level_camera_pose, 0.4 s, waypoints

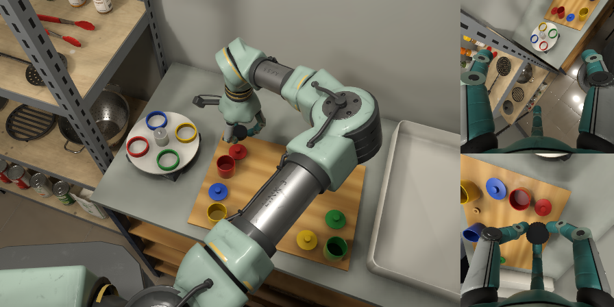R 2 807 548, 0 100 0, 53 0 85, 32, tips 0 -23 146, 21 12 146, -20 12 146. L -461 521 381, 48 73 48, 64 8 -76, 142, tips 0 82 147, 71 -41 147, -71 -41 147. Base. Camera 1784, -2 86 52, 100 3 0
R500702387500600500553500585032t500500500i500500500m500500500 L385630345548573548564508424142t500500500i500500500m500500500 B500500500

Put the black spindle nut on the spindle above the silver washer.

R458697394500600500509500600017t500514494i482489491m517490492 L384630345548573548564508424142
